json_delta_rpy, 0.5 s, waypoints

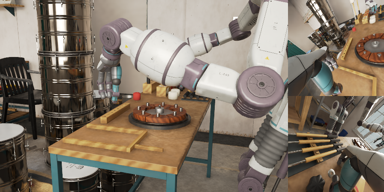R 533 -503 35, 10 7 -99, -54 84 1, 24, tips 24 27 133, 25 89 135, 9 54 93. L 571 386 165, 0 0 -100, -76 64 0, 57, tips 21 -19 153, 34 -96 155, 9 -97 155. Camera 103 1283 390, 34 -91 -22, -94 -35 1

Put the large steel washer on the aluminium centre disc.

{"right": {"position": {"x": 2.9, "y": 1.9, "z": -36.6}, "rotation": {"roll": -1.2, "pitch": 1.2, "yaw": -3.6}, "thumb": {"thumb_x": 0.2, "thumb_y": -0.4, "thumb_z": 0.0}, "index": {"index_x": -0.1, "index_y": -0.1, "index_z": 0.0}, "middle": {"middle_x": 0.0, "middle_y": 0.0, "middle_z": 0.1}}, "left": {"position": {"x": -0.3, "y": -0.2, "z": 0.2}, "thumb": {"thumb_x": -0.1, "thumb_y": 0.7, "thumb_z": 0.0}, "index": {"index_x": 0.0, "index_y": 0.1, "index_z": 0.0}, "middle": {"middle_x": 0.0, "middle_y": -0.1, "middle_z": 0.0}}}
